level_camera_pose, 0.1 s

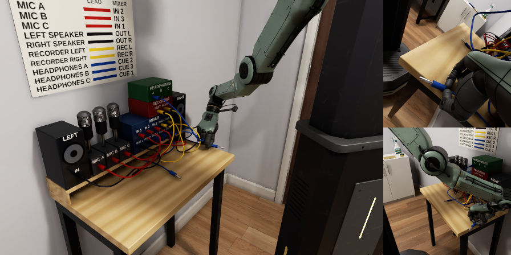R 93 537 1034, -1 100 -3, -46 -3 -89, 0, tips 22 44 129, 26 64 131, 8 53 82, -13 49 73. Base. Camera 539, 1 39 92, 100 -2 0
R523634508499600497454497411000t500500500i500500500m500500500r500500500 B500500500

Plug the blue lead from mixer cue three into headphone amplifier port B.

R525632507499600498454497411000t502509495i501491495m500500497r500501498
